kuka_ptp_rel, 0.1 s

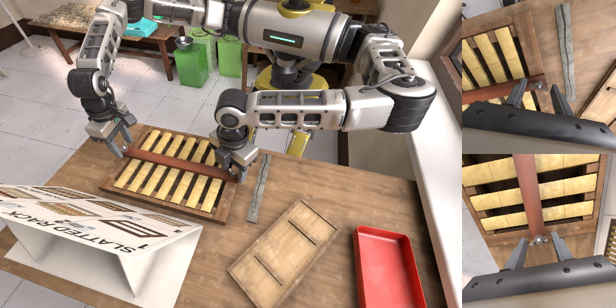R joints -67 140 53 76 -68 74 -79, 531 -294 60, 1 -1 -100, 96 29 0, 49. L joints 98 17 -99 88 -82 84 56, 456 31 60, 0 0 -100, 24 97 0, 49. Torso joints 285. Base. Camera 754 202 553, -54 -32 -77, -49 87 -2

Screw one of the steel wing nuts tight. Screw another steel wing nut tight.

; hold
